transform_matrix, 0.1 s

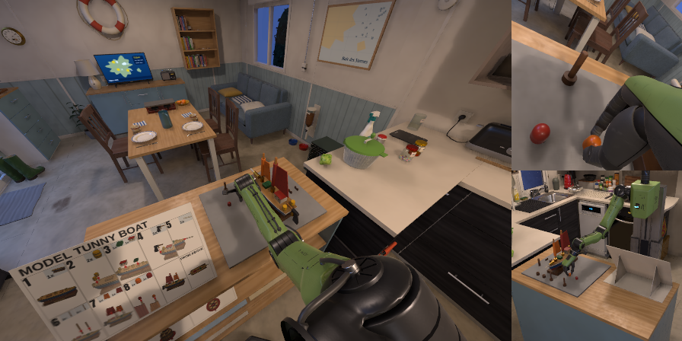R 643 -308 36, 0 0 -100, 92 -40 0, 6, tips 15 31 124, 15 60 126, 6 44 67, -10 41 58. Base. Head -34 40. Camera 121 -48 703, 63 -43 -64, -56 -83 0
matrix: 0.403 0.915 0.004 0.643 0.915 -0.403 0.004 -0.308 0.006 0.002 -1.000 0.036; gripper: 0.006; thumb: 0.015 0.031 0.124; index: 0.015 0.060 0.126; middle: 0.006 0.044 0.067; ring: -0.010 0.041 0.058
base: 0.000 0.000 0.000
head: -0.596 0.700

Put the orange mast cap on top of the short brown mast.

matrix: 0.419 0.908 -0.001 0.645 0.908 -0.419 -0.003 -0.316 -0.003 0.000 -1.000 0.063; gripper: 0.000; thumb: 0.016 0.041 0.122; index: 0.017 0.050 0.123; middle: 0.006 0.044 0.064; ring: -0.010 0.042 0.056
